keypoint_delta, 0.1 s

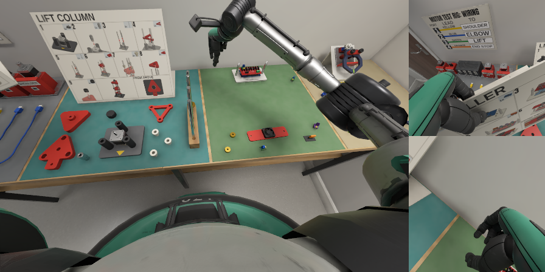R 39 323 529, -2 100 8, -23 -8 97, 17, tips 15 25 124, 15 69 125, 6 44 74, -10 40 66, -21 39 60. L -653 -9 171, 26 96 10, 67 -11 -73, 0, tips 15 -35 124, 20 -47 125, 5 -48 123, -12 -48 123, -28 -49 109. Base. Head -6 56. Camera 1313, 1 87 49, 100 -1 0

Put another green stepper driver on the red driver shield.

R530495454506501495485501497t500499500i500501500m500500500r500501499l500500500 L502498499503499497497500504t503477491i499517492m500503498r500502499l500499500 B500500500
